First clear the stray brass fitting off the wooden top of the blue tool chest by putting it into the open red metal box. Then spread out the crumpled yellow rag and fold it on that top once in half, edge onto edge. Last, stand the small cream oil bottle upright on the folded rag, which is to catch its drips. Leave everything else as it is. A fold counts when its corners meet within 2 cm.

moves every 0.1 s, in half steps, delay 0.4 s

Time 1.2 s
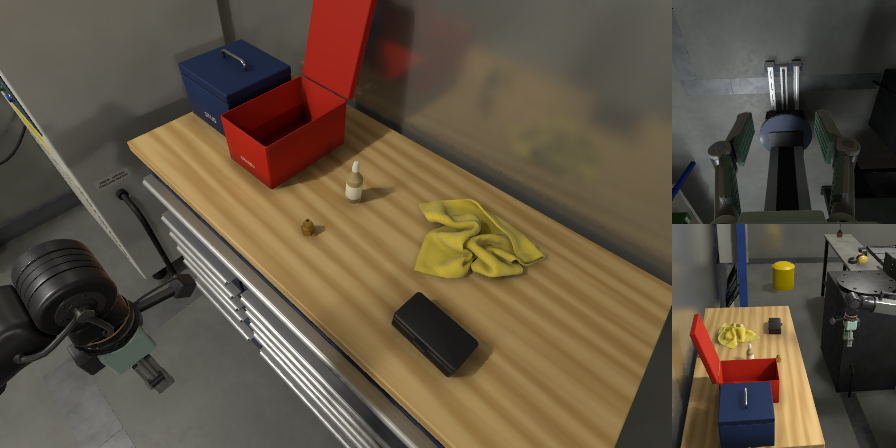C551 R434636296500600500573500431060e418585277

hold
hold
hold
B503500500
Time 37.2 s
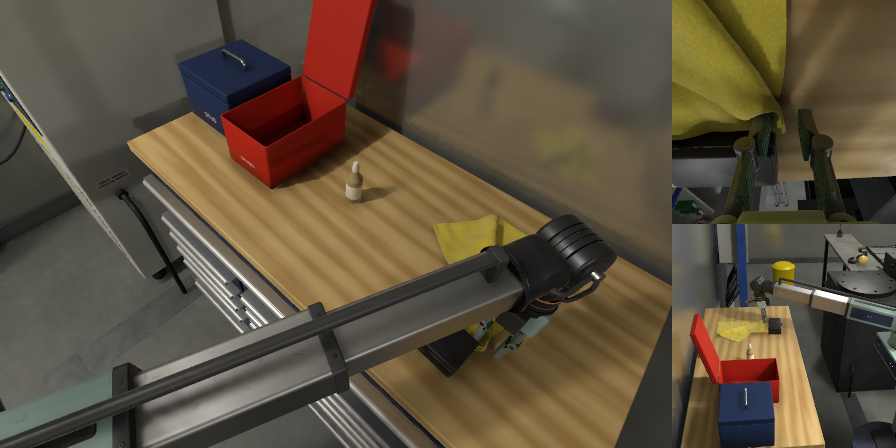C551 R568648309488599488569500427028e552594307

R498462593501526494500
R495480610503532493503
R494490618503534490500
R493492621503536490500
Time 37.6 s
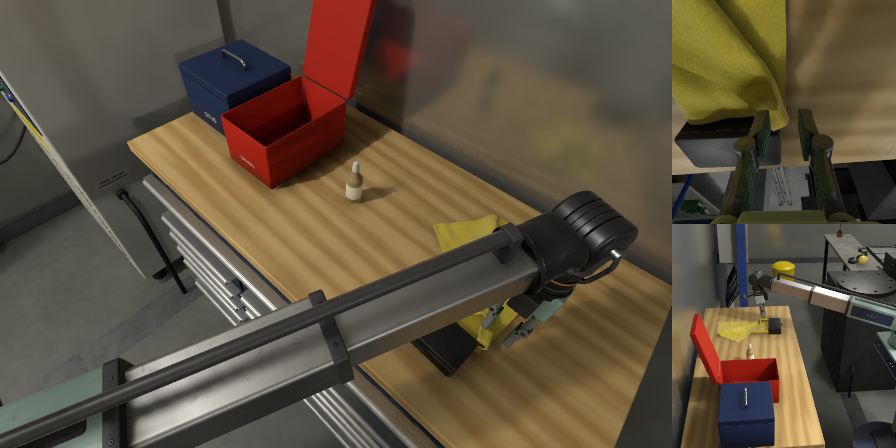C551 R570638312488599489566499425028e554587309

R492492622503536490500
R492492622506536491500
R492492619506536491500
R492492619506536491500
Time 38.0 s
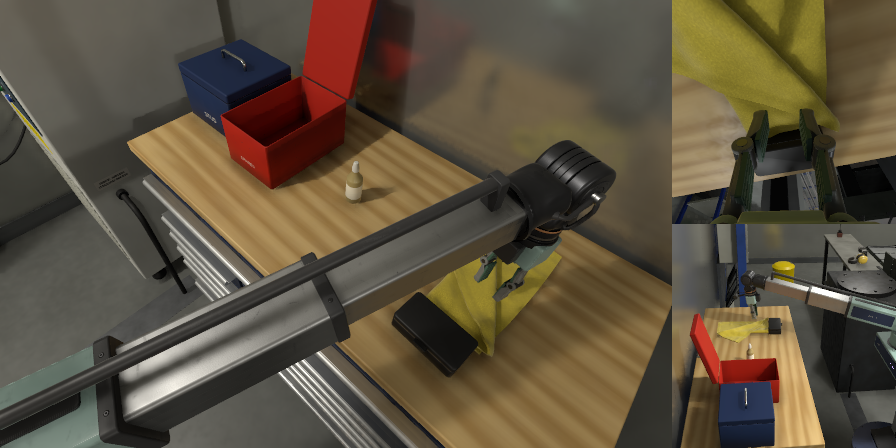C551 R569634332491599492550497414031e553582323

R493492616506534491500
R493492603507530493500
R494492584505524494500
R497496557505516496500
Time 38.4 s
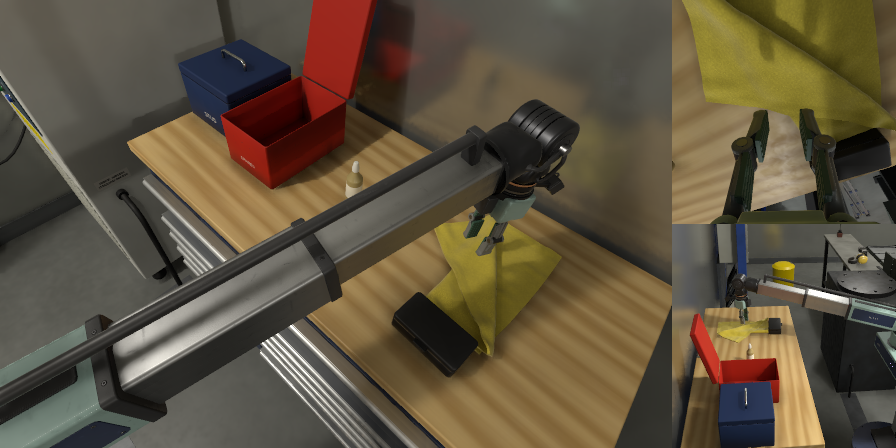C551 R568632353495600496529497404031e550580341

R498498531
R500500510502504499500
R500500503
hold
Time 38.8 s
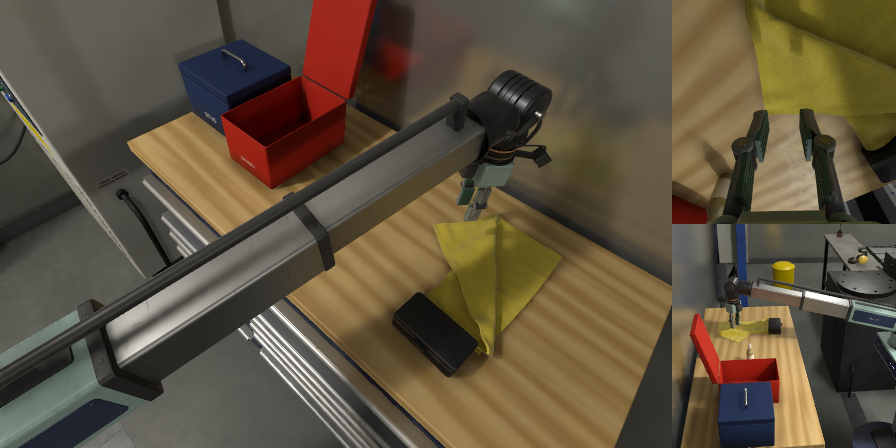C551 R567631371499600499512499401031e547578356

hold
R499504498500488500500
R497508500500474500500
R494514499500456500500
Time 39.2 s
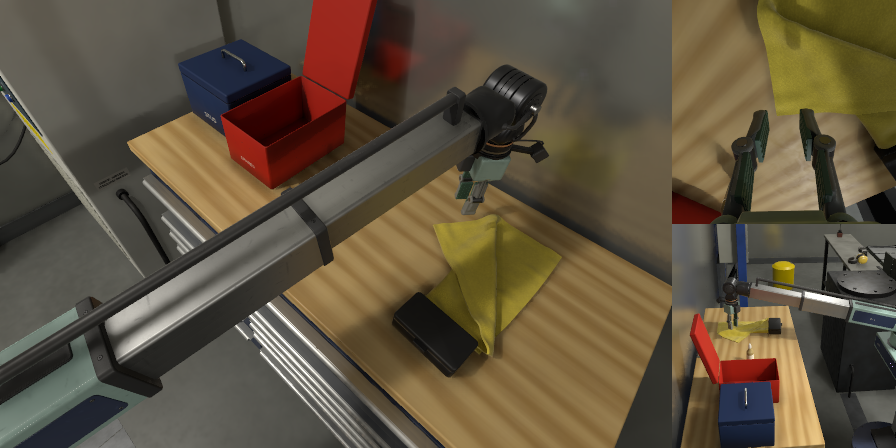C551 R567631373500600500509500400031e547578359

R493518497500442500500
R492520499500430500500
R490522497500422500500
R492524499500418500500
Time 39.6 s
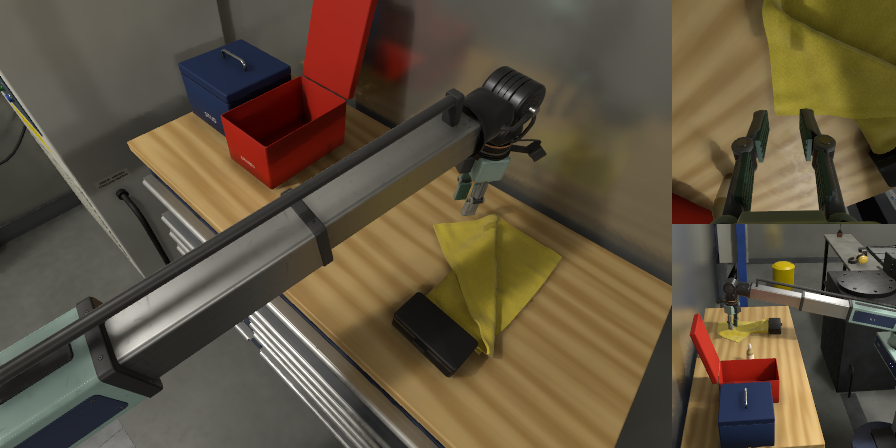C551 R566632373500600500519500402031e546579359

R490526497500416500500
R490524497500416500500
R489524498500418500500
R490524500500418500500
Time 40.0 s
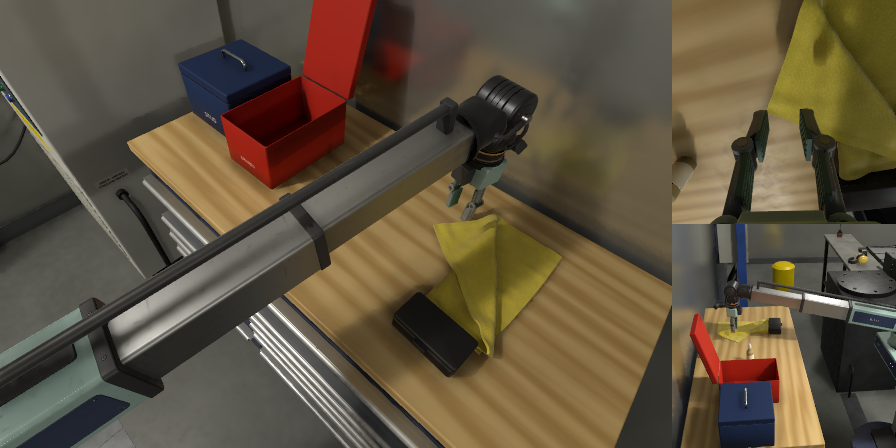C551 R565636373500600500558500419031e545582359

R492526499500418500500
R492524499500422500500
R493522497500430500500
R494520499500448500500
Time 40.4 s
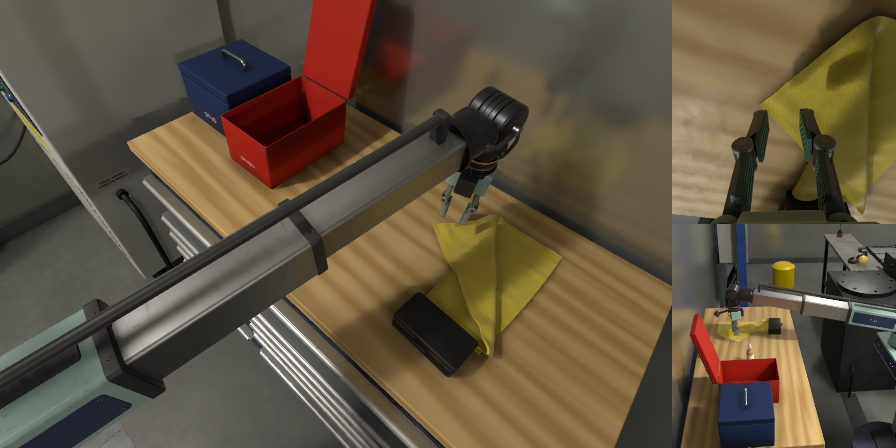C551 R563640373500600500591500458031e543586358

R496522498500464500500
R497530500500480500500
R499536498500492500493
R503528500
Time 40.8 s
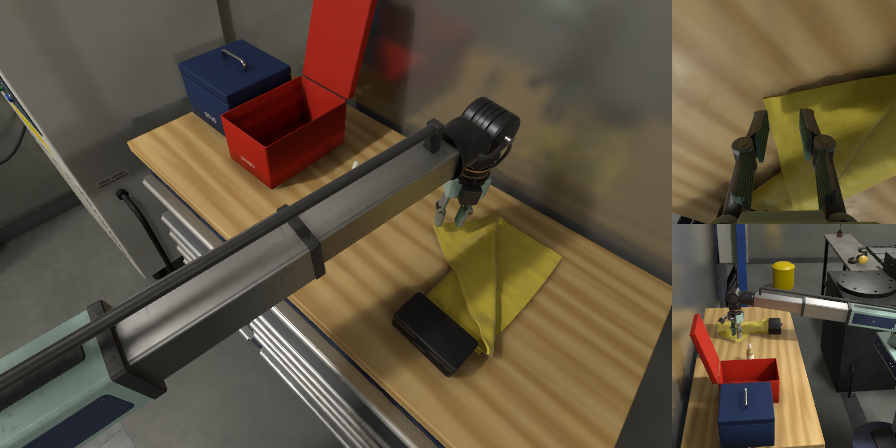C551 R562644372500600500600500503031e542590358

R506514501500500500485
R508504501
R508504501500500500493
R508504501
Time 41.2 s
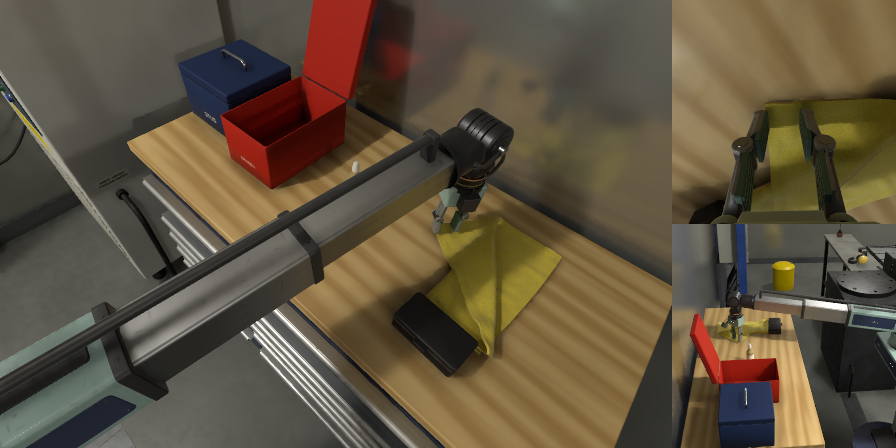C551 R561650372500600500599500515027e541594357

R508504501500500500495
R510504503500500500495
R510504503
R508504501
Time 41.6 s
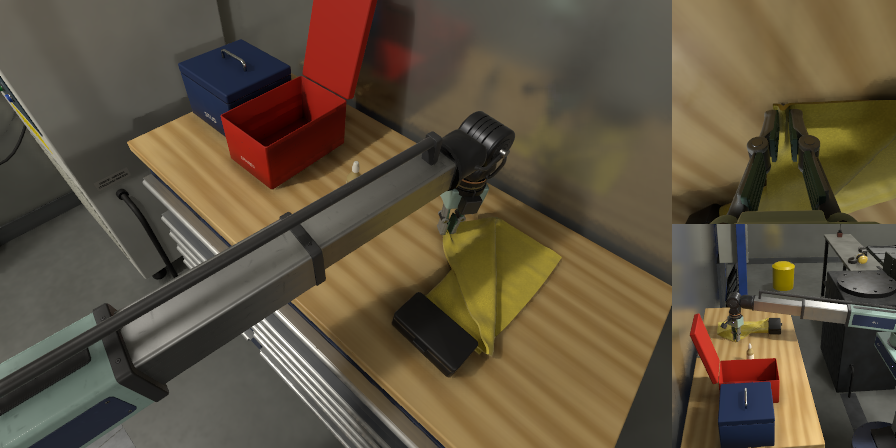C551 R563650372500600500599500515009e542595358

R506504501
R503504500500502500490
hold
hold
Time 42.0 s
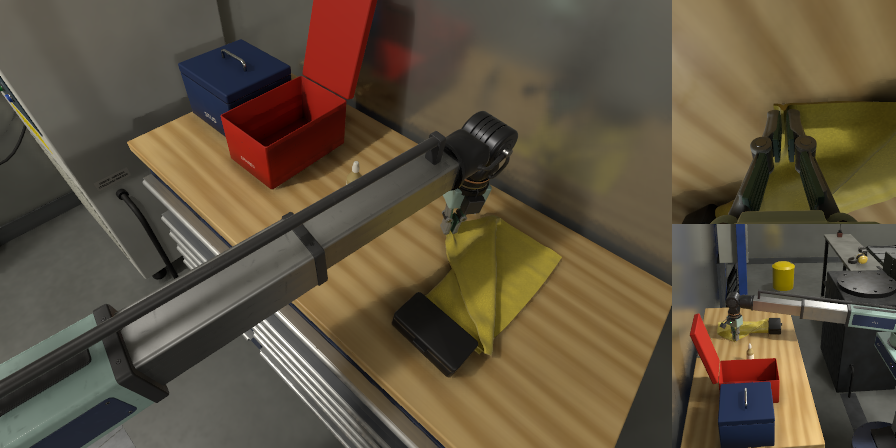C551 R564650373500600500599500516005e544595358

hold
R513480498500514500500
R528458494500530500500
R554442486498544501500
R576442479498552501500
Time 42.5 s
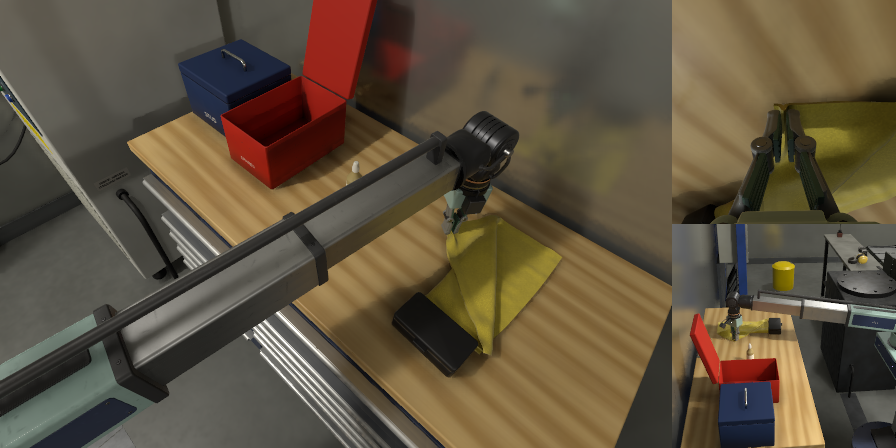C551 R564650373500600500599500515004e544595358

R597448477500552500500
R604454474500550500500
R603458472500548500500
R601458472500548500500
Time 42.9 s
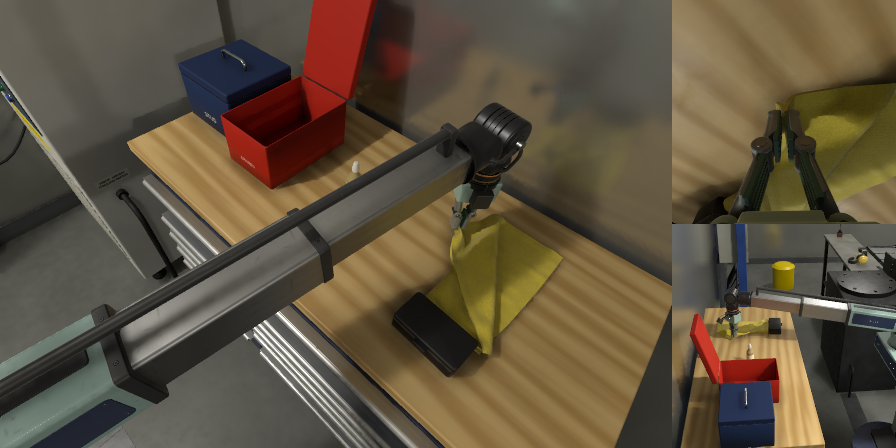C551 R570643371500600500600500497004e552588357

R589466470500544500500
R578476468499540498500
R567488466499536498500
R555494467499532498500
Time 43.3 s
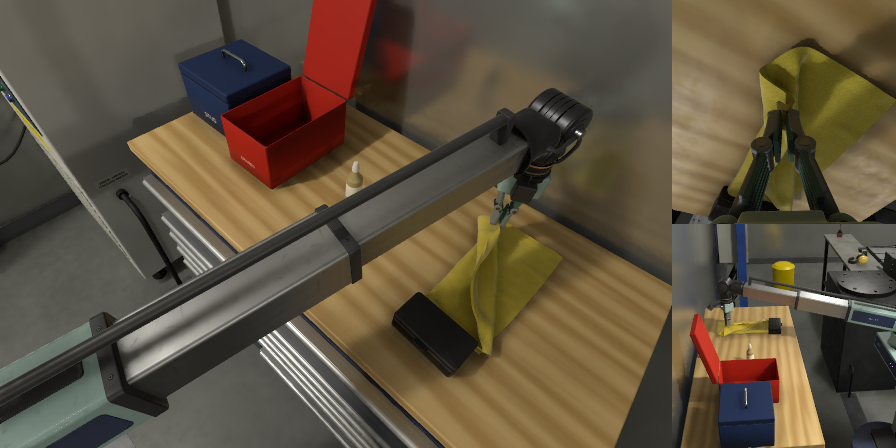C551 R586636367500600500595500470004e565582354

R538498477500520500500
hold
hold
hold
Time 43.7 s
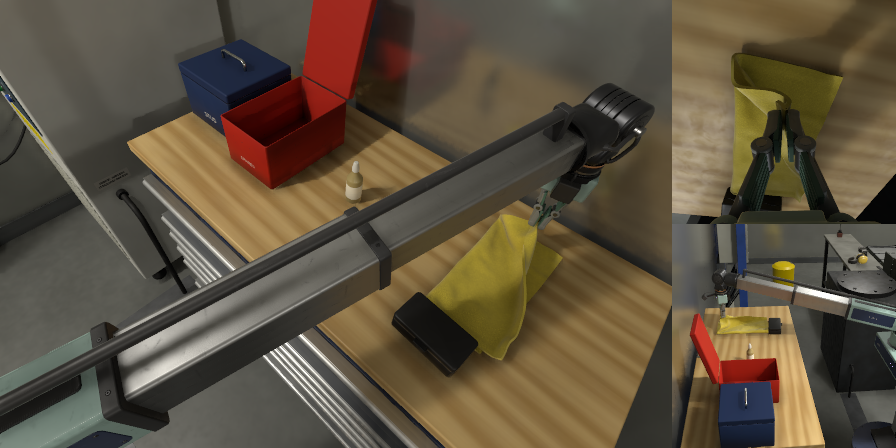C551 R602631361500600500583500444004e582578348

hold
hold
R500500500500502500500
hold
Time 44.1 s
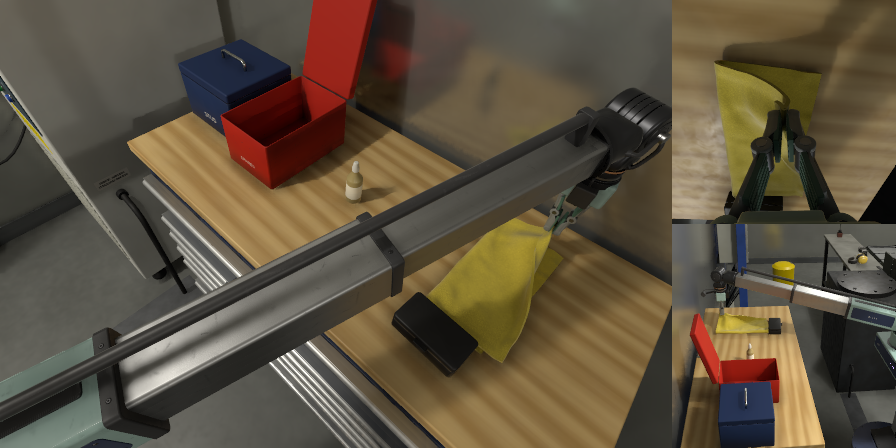C551 R606631359500600500579500439004e584577347

hold
R504516509500506500500
R510532517500510500500
R517546517500512500500
R523550511500512500500
R524552502502512499500
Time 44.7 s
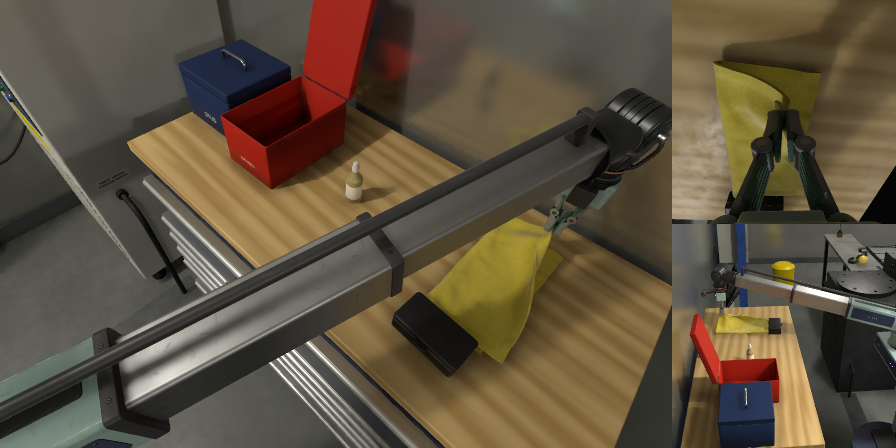C551 R606631359500600500579500439004e584577347

R523552498502512499500
R519550496503512498500
R516544495503512498500
R510532497
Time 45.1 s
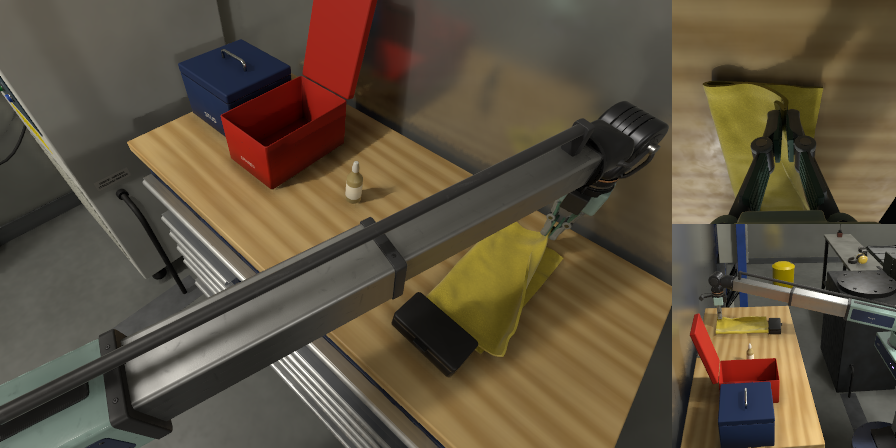C551 R609639361500600500574500433004e587583350

hold
R500504500499502498500
R500502500
hold
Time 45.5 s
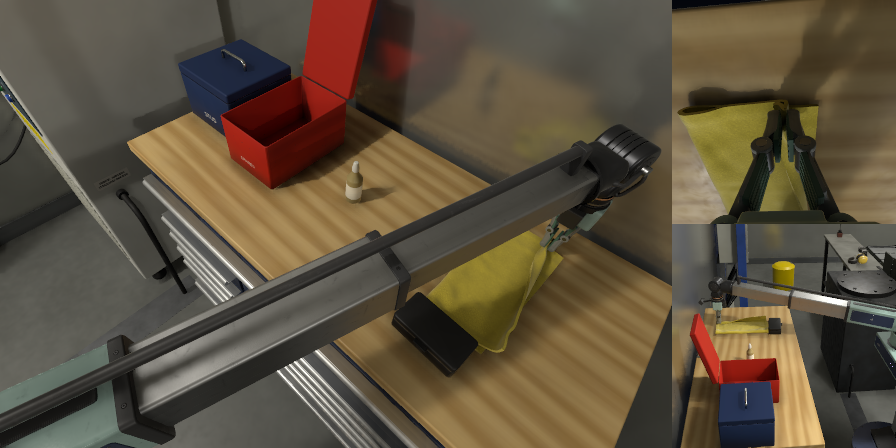C551 R612648361501600501569500428004e590593348

hold
hold
hold
R499502496500500500524
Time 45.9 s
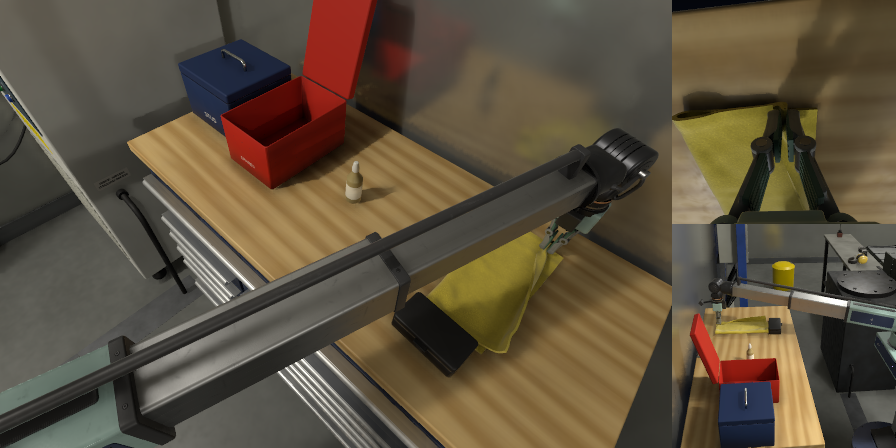C551 R613648361502600501569500427004e590593349

R499498491
R499472486
R497444482
R481430464500500503500
R462438441496500505500
R442460416495500506500
R429480401493500507500
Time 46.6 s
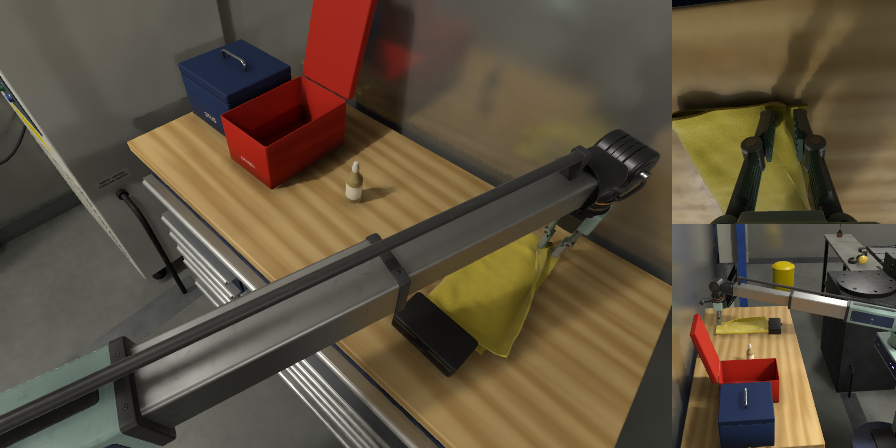C551 R612647359501600501569500427027e589592347

R423494393491500509500
R422496391491500509500
R422496391490500510500
R422496391490500510500
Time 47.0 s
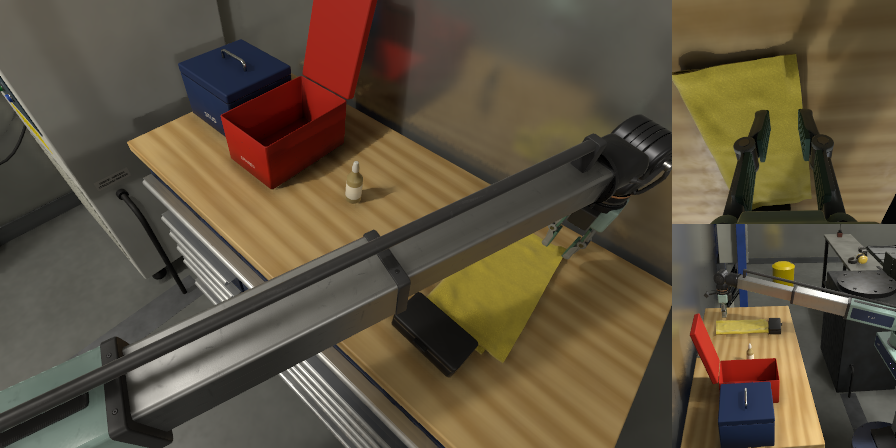C551 R607636350499600499569500427028e585582340

R423498393490500510500
R423498397491500509500
R436498411493500507500
R448498431495500506500
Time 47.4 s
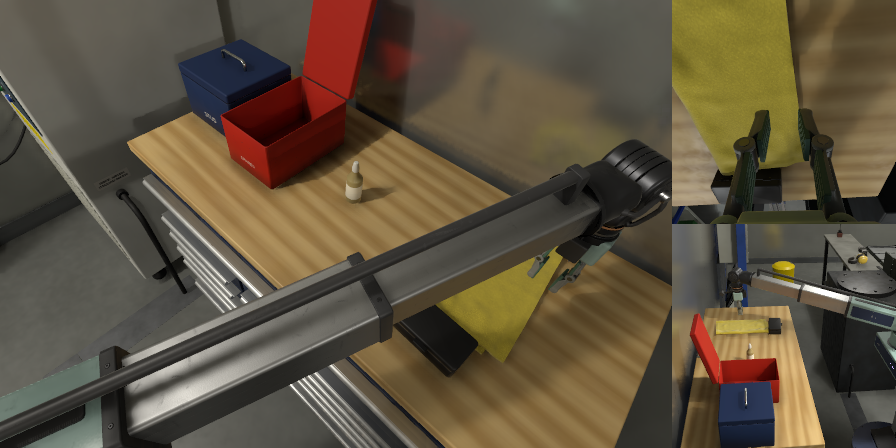C551 R593635331494600495569500427028e573582324

R471498459
R487500482
hold
hold
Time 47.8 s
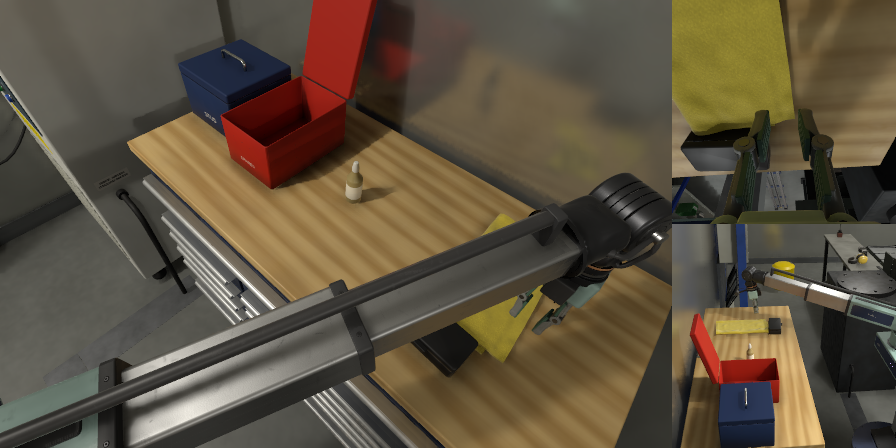C551 R578634311489599489569500427028e561582308

hold
R500526500500500500495
R499552498500500500492
R499566498
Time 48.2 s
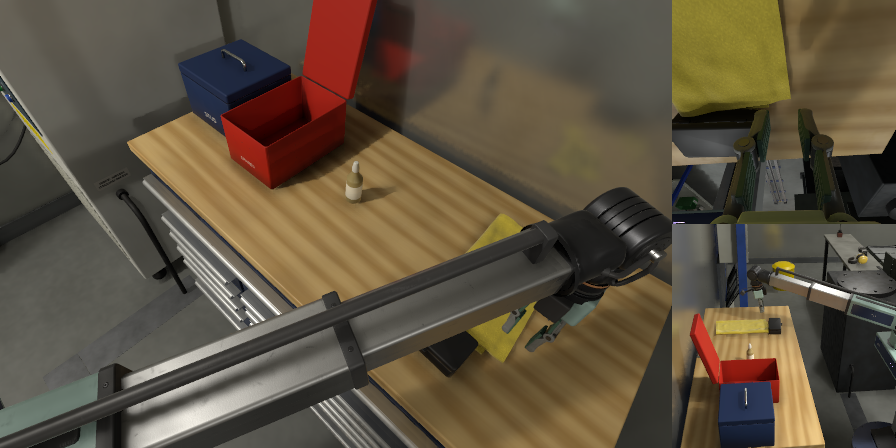C551 R576634307488599488569500427028e559582306

R498560497
R496552495
R496544495500500500493
R496530498
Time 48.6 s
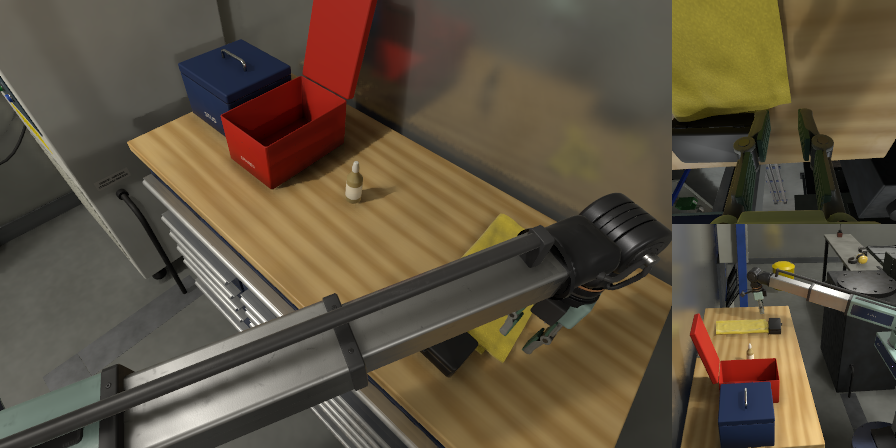C551 R576638307488599488569500427025e559586306

R496516501500500500495
hold
R498504504500500500495
hold
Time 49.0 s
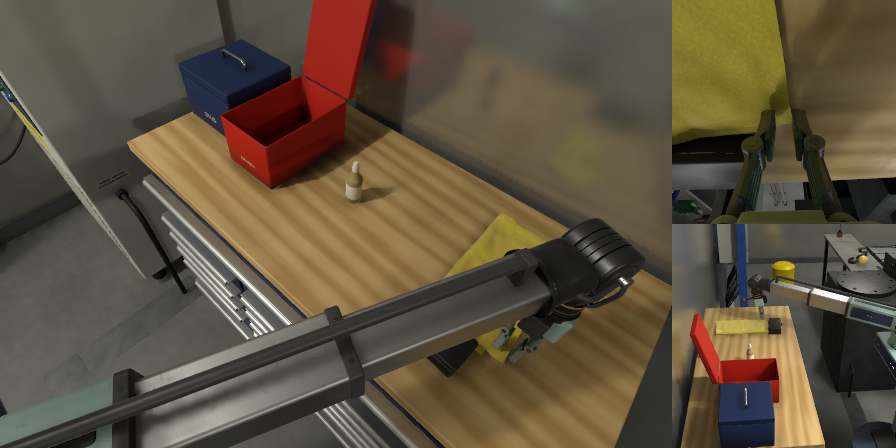C551 R575648307487598488569500427013e559594305

R498504504
hold
R497504502
hold
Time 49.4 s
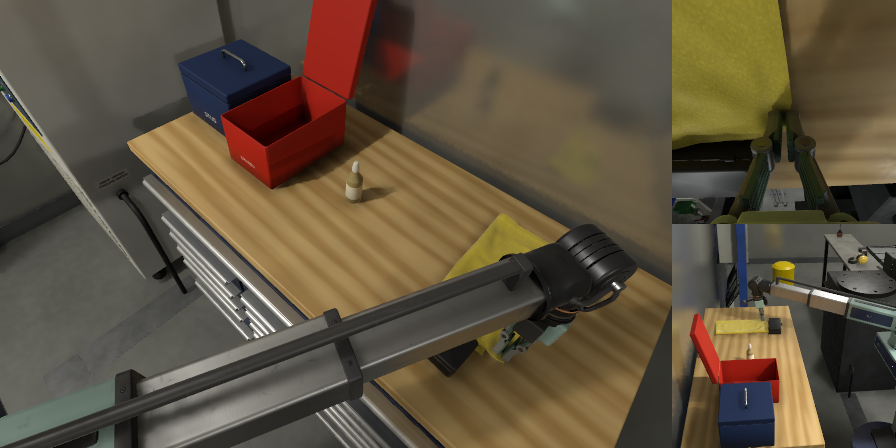C551 R574650307488599488569500427000e558596305

hold
hold
R501482502500496500509
R501464502501490502512
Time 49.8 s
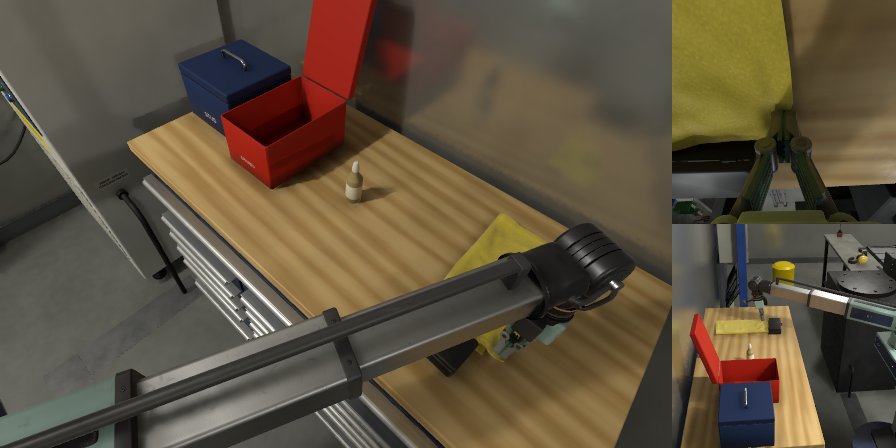C551 R574650307488599488569500427000e558596306

R500464500503470500500
R500476500506450501508
R500490500509432499500
R500492500510422500504
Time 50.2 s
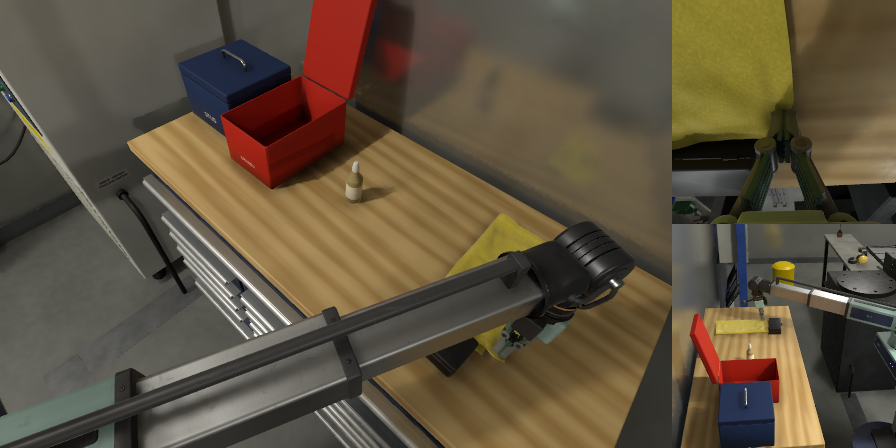C551 R574648308488599488570500429008e558594306

R499492498510416500500
R500492500510414500504
R500494500510414500500
R500496500512416499505
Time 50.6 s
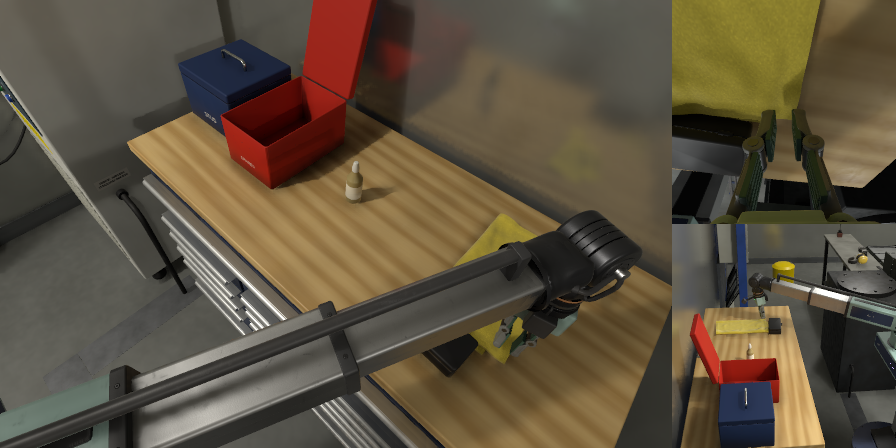C551 R574645308491599489588502453018e556591306

R500496500512416499500
R499496498510416500500
R500494500509422499500
R498496501507432500504
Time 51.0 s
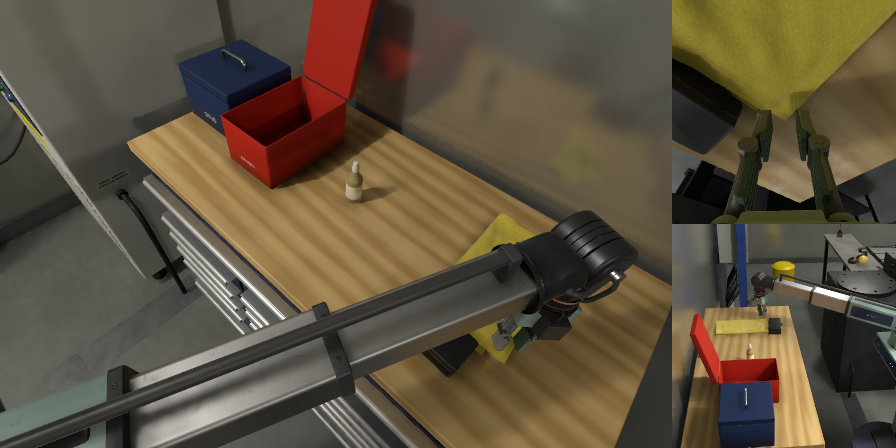C551 R574643308497600493599504511028e553589303

R498496501507448500500
R500498500504464499500
R500498500503480500500
R500500500
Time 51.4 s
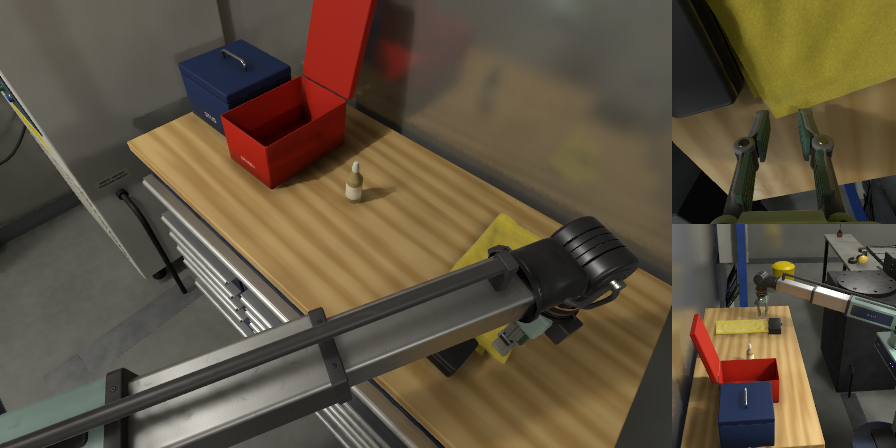C551 R574642307500600497585502552031e551589301

hold
hold
R500510497508500504500
R503518493514500509500
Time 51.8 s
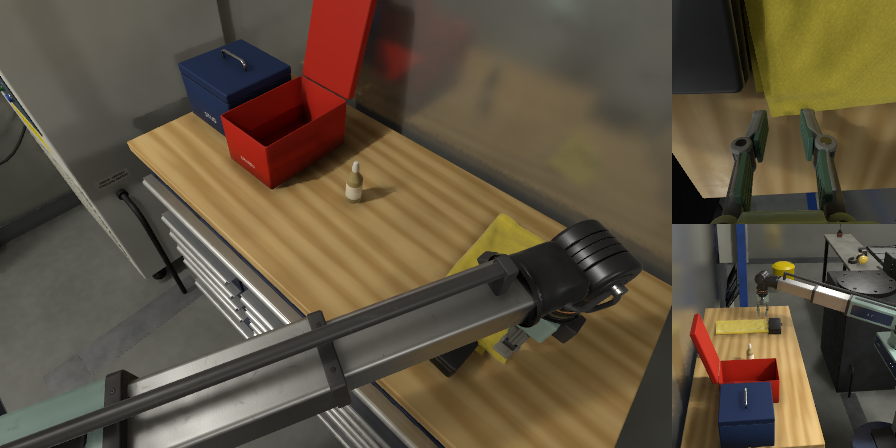C551 R574642308500600500572500569032e551588299

R503526493514500509500
R502530496510500507500
R498532501
R500532503502500503492
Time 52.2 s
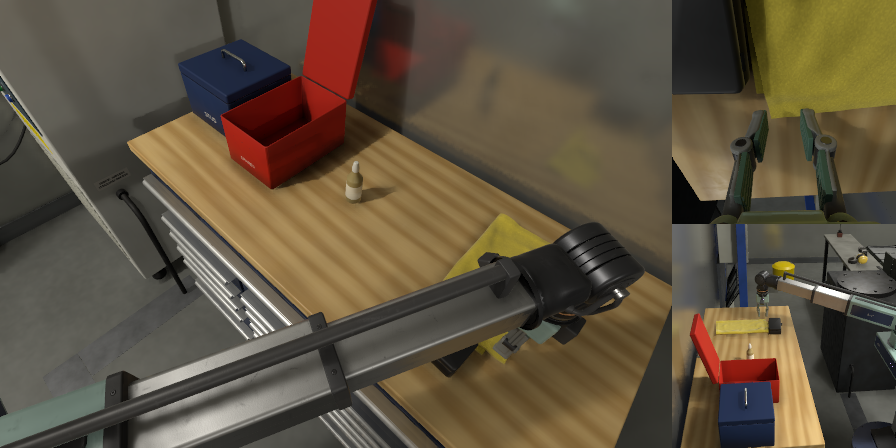C551 R574643307498600502572499569032e551589299

R500522503
R502512503500500500484
R502504503
R505504504500500500491
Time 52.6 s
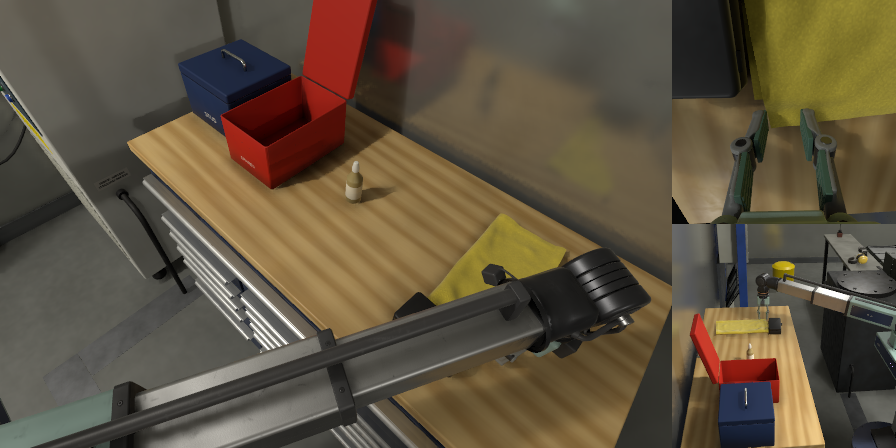C551 R574649307494599508572499569032e554595295

hold
R505504504500500500495
R504504505
R504506505
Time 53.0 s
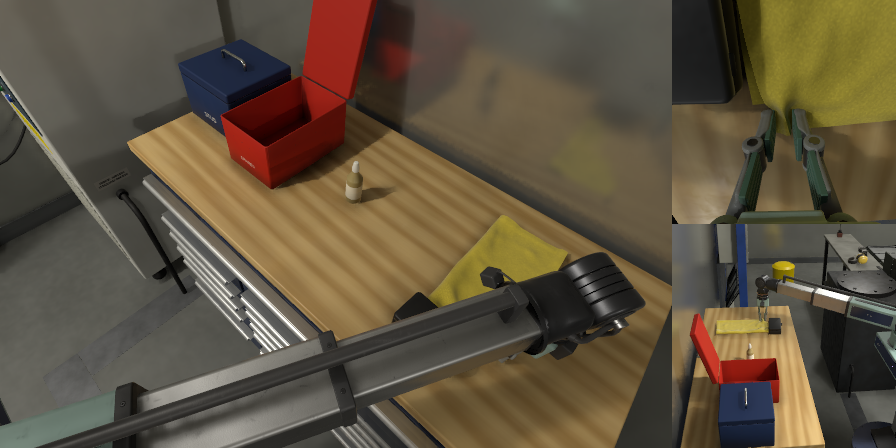C551 R574650307494599508572498569013e554596295

R504506505
R505504504
hold
hold
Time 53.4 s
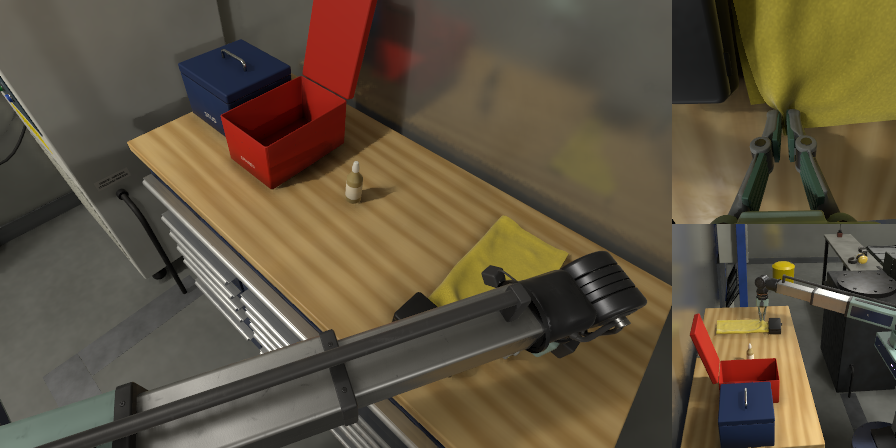C551 R575650308494599509572498569005e555596295

hold
R496484508485504503500
R489462515470506507500
R474448529461506511500
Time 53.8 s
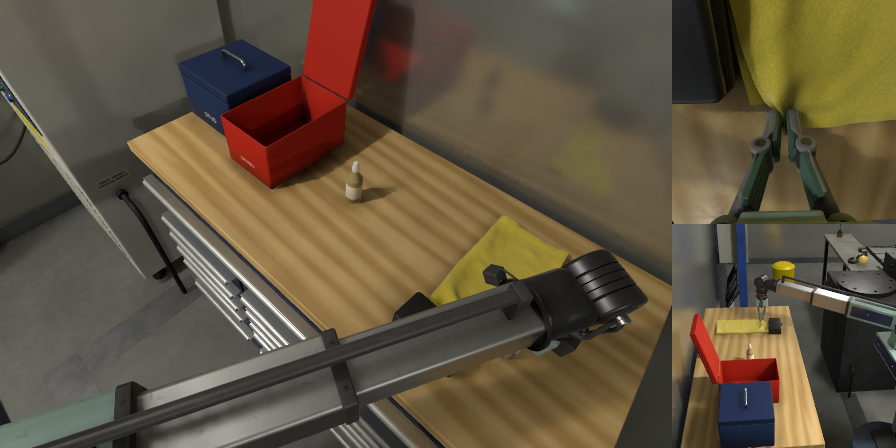C551 R576650308494599508572498569005e555596296

R460450534462506515500
R461478528472504515500
R470510517481502514500
R484534502
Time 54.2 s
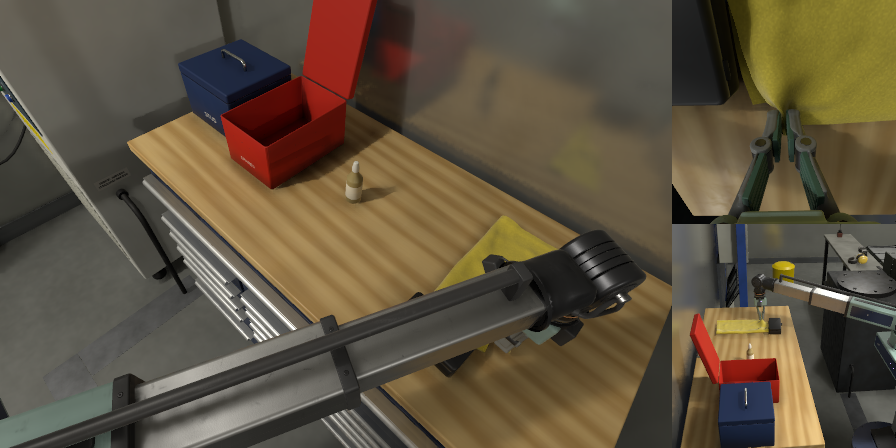C551 R575646310492600498574507567005e556593301

R495540494
R500528493
hold
hold
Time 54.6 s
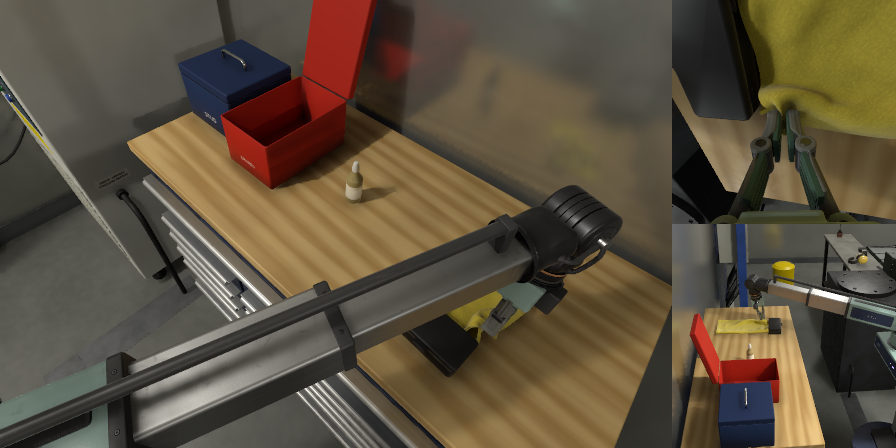C551 R568643314483597482574524563005e555590314

R500502500
hold
hold
hold
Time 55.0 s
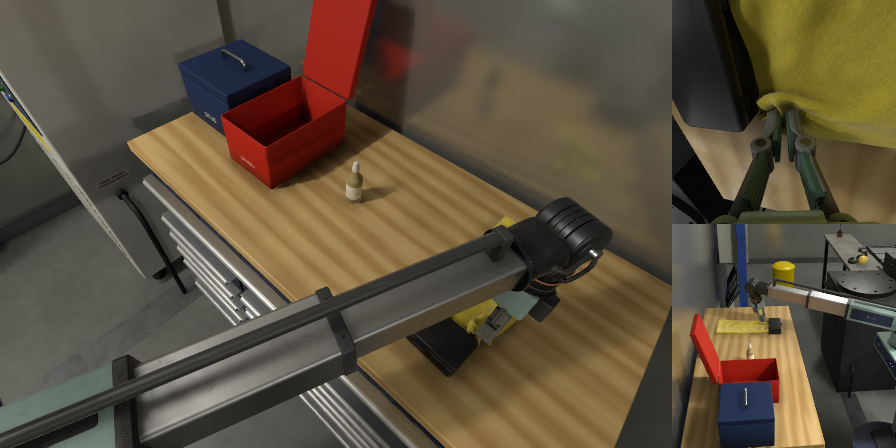C551 R568648313482597482573526563005e555595314

R505476504
R509452509
R511430515502500496500
R509422523509500491500
R506422533515500484500
R500430542522500479500
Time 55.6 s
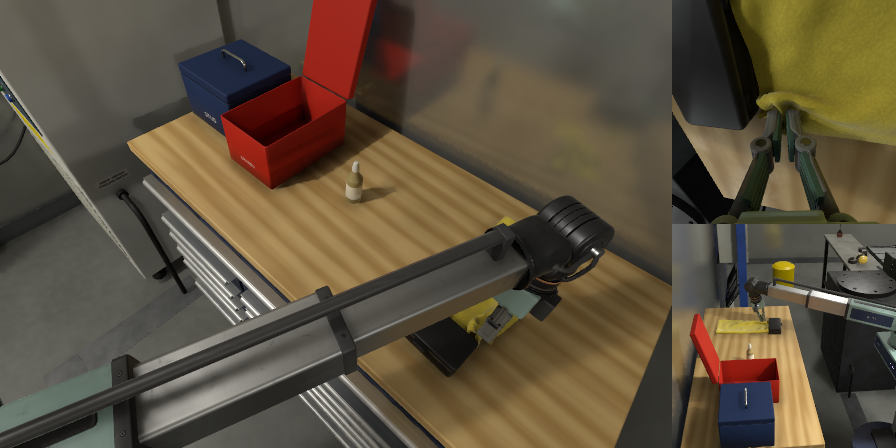C551 R569646314482597482573525563005e556594314

R488450548518500484500
R477470551
R473486552
R472494547
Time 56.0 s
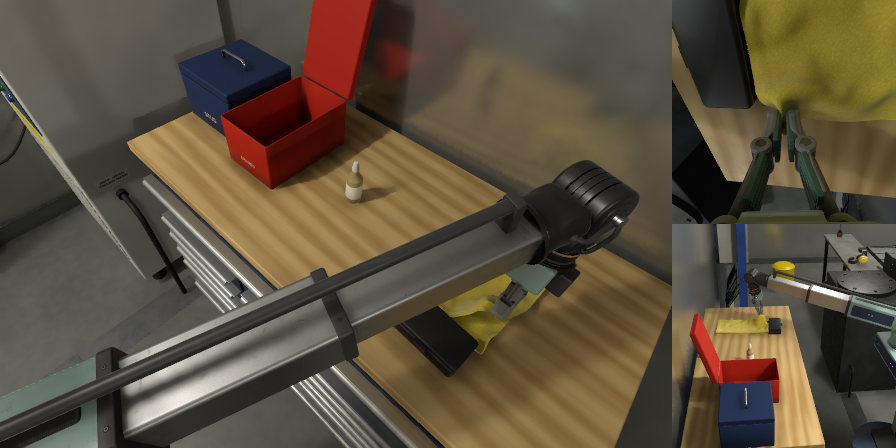C551 R570632318489599487575517564005e555582316

R481496531
R491498514
hold
hold
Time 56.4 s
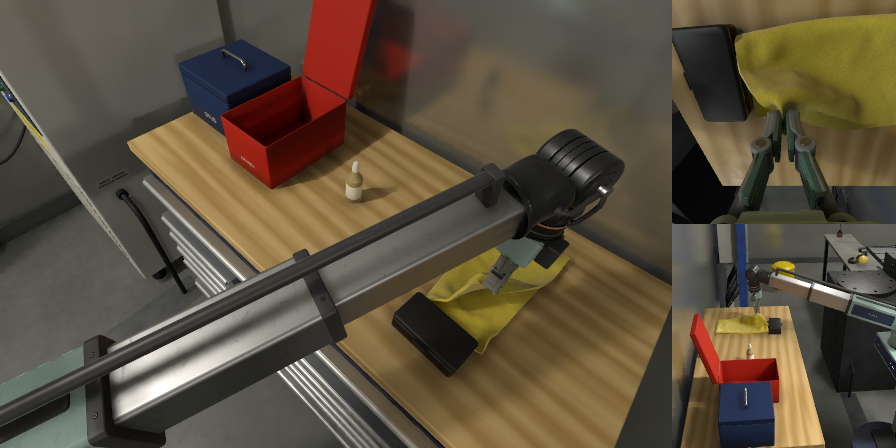C551 R567627327494600494575509565005e548575319

hold
hold
hold
R503486518
R504474536
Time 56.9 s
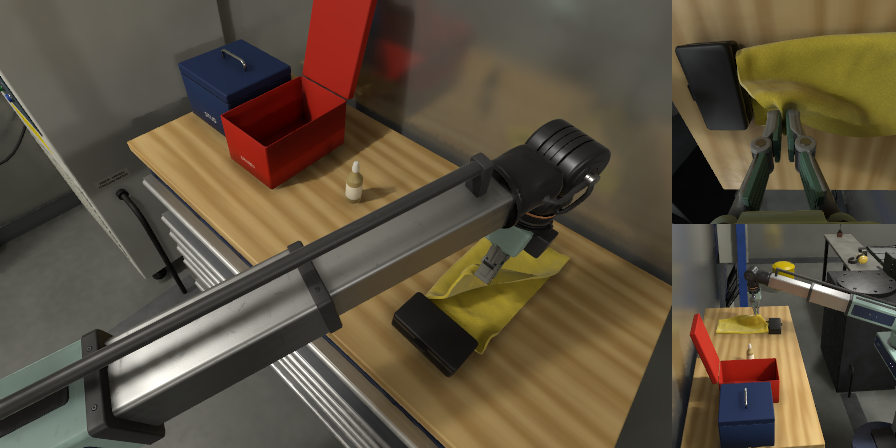C551 R565627330494600494575509565005e546575323

R500468552
R494474554
R486492545
R479512535
R474528519
R475536503
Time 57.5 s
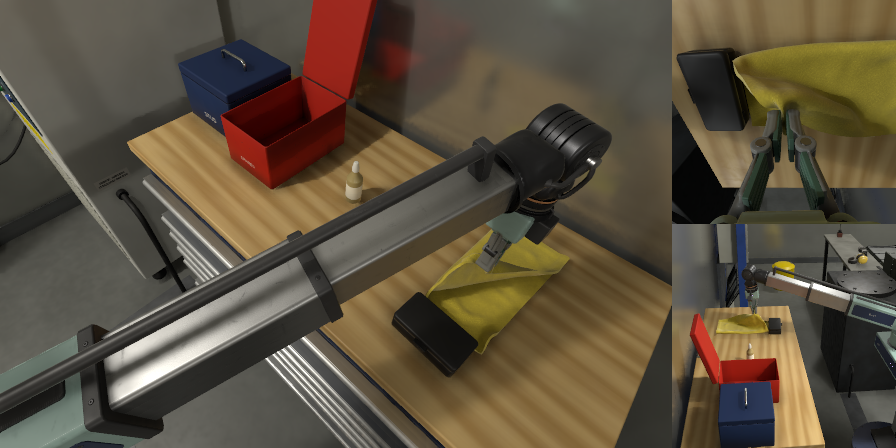C551 R565623335494600494575509565005e547572327

R485526496
hold
hold
hold
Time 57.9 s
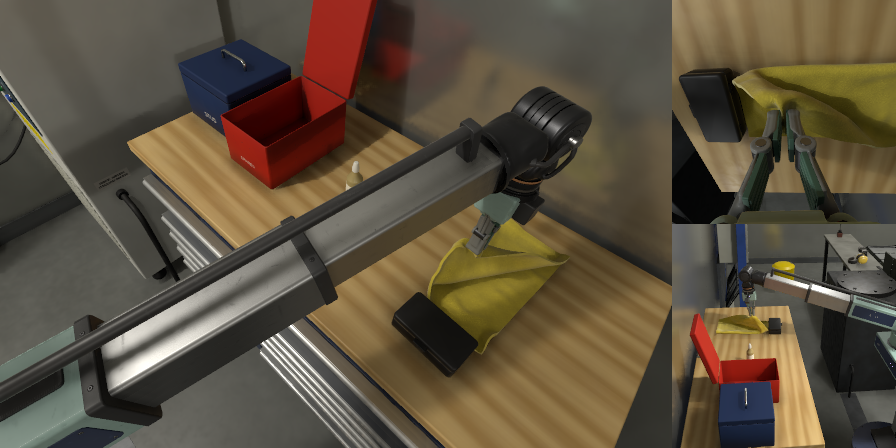C551 R561625342494600493575509565005e543574333

R499500498
hold
hold
R500500500
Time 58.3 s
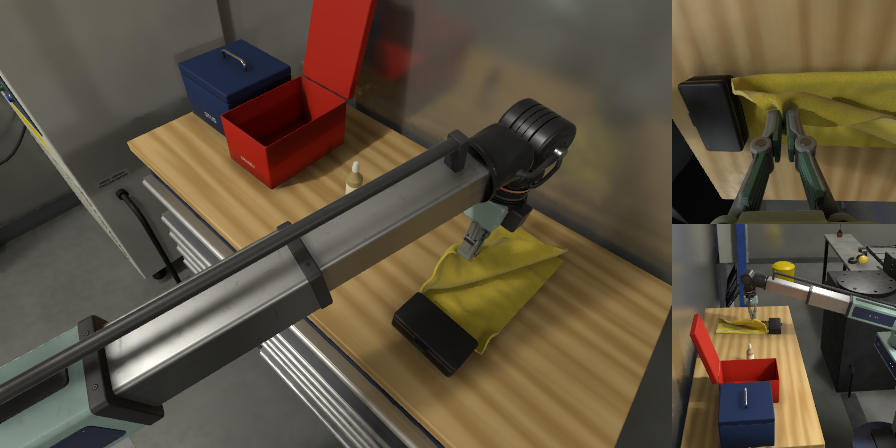C551 R560627342494600494575509565005e542575333

R500502497
R505504479
R510508453
R515514432498502501500
R518520426494500505500
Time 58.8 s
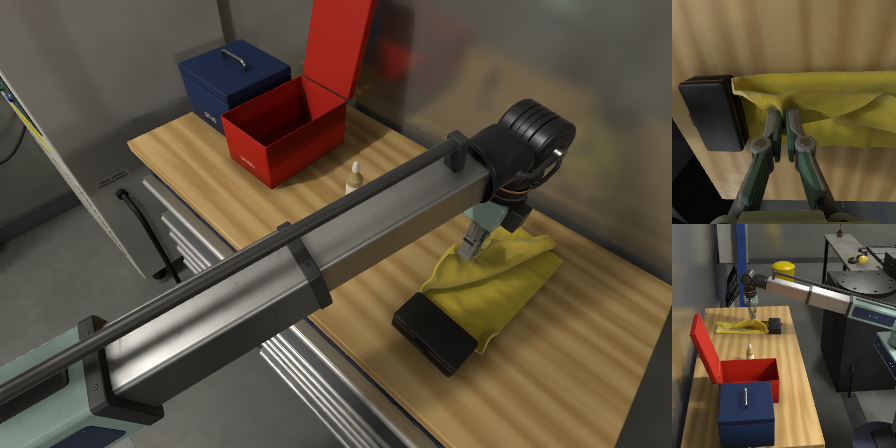C551 R560627341494600494575509565005e542575333

R519530427488500511500
R521540430483500515500
R520546439482500516500
R517548448485500513500
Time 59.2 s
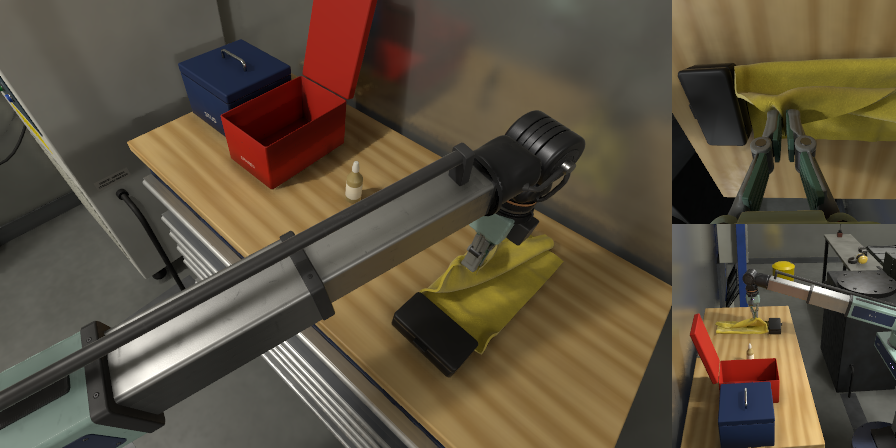C551 R561628335494600494575509565005e543576327

R514550461
R511550470495500504500
R508550474
R506548478
